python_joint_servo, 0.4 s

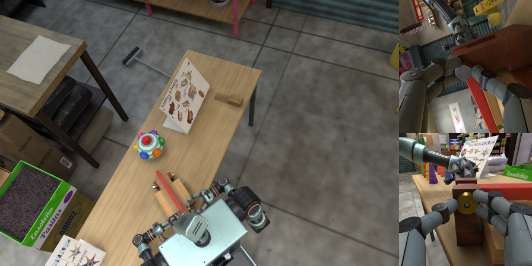R joints -15 7 87 98 -88 -21, 316 -51 105, 5 100 0, 100 -5 4, 20, tips 0 -19 144, 12 18 146, -12 19 146. L joints -10 7 82 96 -93 -132, 323 49 102, -5 -100 0, 40 -1 -92, 14, tips 0 16 145, 12 -14 146, -12 -16 146. Torso joints 800. Base. Camera -167 3 1845, 43 -19 -88, -59 -80 -11
right.servo_j([-0.268, 0.128, 1.515, 1.711, -1.532, -0.360])
right.gripper.move(0.020)
right.move_thumb(0.000, -0.019, 0.144)
right.move_index(0.012, 0.018, 0.146)
right.move_middle(-0.012, 0.019, 0.146)
left.servo_j([-0.179, 0.116, 1.432, 1.667, -1.629, -2.305])
left.gripper.move(0.014)
left.move_thumb(0.000, 0.016, 0.145)
left.move_index(0.012, -0.014, 0.146)
left.move_middle(-0.012, -0.016, 0.146)
torso.move(0.800)
base.move(0.000, 0.000, 0.000)

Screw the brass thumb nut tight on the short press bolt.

right.servo_j([-0.265, 0.127, 1.502, 1.714, -1.535, -0.911])
right.gripper.move(0.027)
right.move_thumb(0.000, -0.021, 0.144)
right.move_index(0.012, 0.021, 0.146)
right.move_middle(-0.012, 0.023, 0.147)
left.servo_j([-0.180, 0.119, 1.430, 1.674, -1.629, -2.308])
left.gripper.move(0.000)
left.move_thumb(0.000, -0.009, 0.132)
left.move_index(0.012, 0.002, 0.139)
left.move_middle(-0.012, 0.006, 0.136)
